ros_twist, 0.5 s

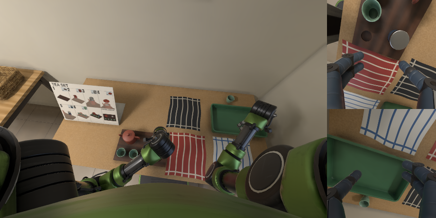R 392 -493 942, 0 0 -100, -31 95 0, 77, tips 0 -48 145, 12 47 147, -12 47 147. L 282 18 931, 0 0 -100, 98 17 0, 66, tips 0 42 145, 12 -41 147, -12 -41 147. Base. Camera 97 -2 1655, 48 1 -87, 2 -100 0

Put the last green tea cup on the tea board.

right_twist: {linear: {x: 0.001, y: 0.001, z: 0.000}, angular: {x: 0.00, y: 0.00, z: 0.00}}
right_gripper: {position: 0.077}
right_thumb: {thumb_x: 0.000, thumb_y: 0.000, thumb_z: 0.000}
right_index: {index_x: 0.000, index_y: 0.000, index_z: 0.000}
right_middle: {middle_x: 0.000, middle_y: 0.000, middle_z: 0.000}
left_twist: {linear: {x: 0.001, y: 0.000, z: 0.000}, angular: {x: 0.00, y: 0.00, z: 0.00}}
left_gripper: {position: 0.067}
left_thumb: {thumb_x: 0.000, thumb_y: 0.000, thumb_z: 0.000}
left_index: {index_x: 0.000, index_y: 0.000, index_z: 0.000}
left_middle: {middle_x: 0.000, middle_y: 0.000, middle_z: 0.000}
cmd_vel: {linear: {x: 0.009, y: -0.156}, angular: {z: 0.256}}
